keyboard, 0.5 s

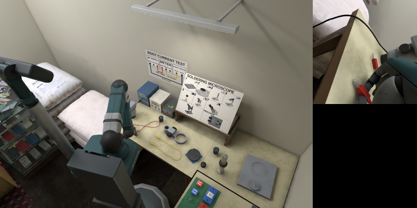R -289 1338 972, 37 91 19, -44 0 90, 2, tips 18 32 106, 19 55 108, 6 43 69. Base. Camera 2156, -7 72 69, 100 9 0

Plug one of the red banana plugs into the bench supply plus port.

> d2 f1 k3 e7 j6 x2 middle 0 1 -4
